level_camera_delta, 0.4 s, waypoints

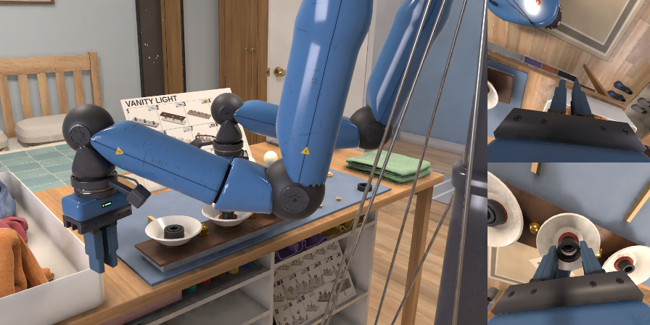R -34 426 1013, 0 100 0, 27 0 96, 43. L -230 388 674, 0 100 0, -62 0 -79, 14. Base. Camera 1319, 0 31 95, 100 0 0

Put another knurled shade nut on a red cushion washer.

R498516501500500500490 L500500500 B500500500
